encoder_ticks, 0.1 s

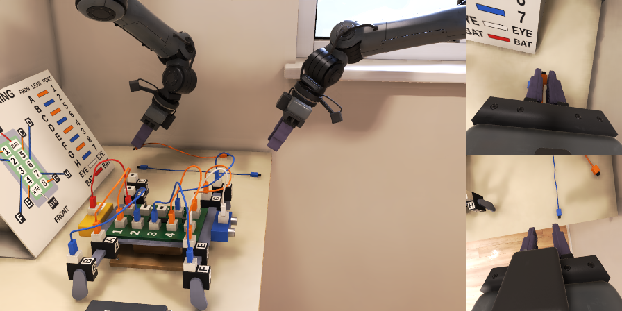R joints 50 19 -87 89 -48 -21 50, 376 87 116, 0 50 -87, 100 0 0, 31. L joints 51 39 -83 63 -77 -49 30, 455 454 70, -3 57 -82, 100 4 -1, 13. Torso joints 611. Base. Camera -651 67 504, 92 11 -38, 12 -99 0
2613,2260,1056,3062,1505,1804,2621,31,2631,2492,1100,2768,1170,1487,2387,13,611,0,0,2048

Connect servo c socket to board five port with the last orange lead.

2613,2260,1056,3062,1505,1803,2621,31,2631,2529,1122,2814,1180,1527,2367,0,611,0,0,2048
